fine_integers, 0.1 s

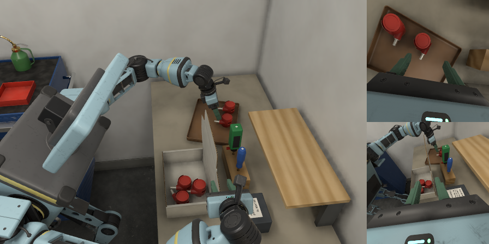R 632 -50 1068, -24 88 -42, 97 26 0, 35. L 589 505 870, 33 6 -94, 19 -98 0, 80. Base. Camera 621 -578 1788, -13 73 -68, 99 16 -2
63185,-4958,106774,-12824,-16720,-8165,3545,58905,50490,86981,-30524,-2991,-5329,8025,0,0,0

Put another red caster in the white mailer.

63164,-4964,106822,-12816,-16723,-8166,3545,62445,52546,87078,-30464,-2843,-5445,8025,-11,-16,1
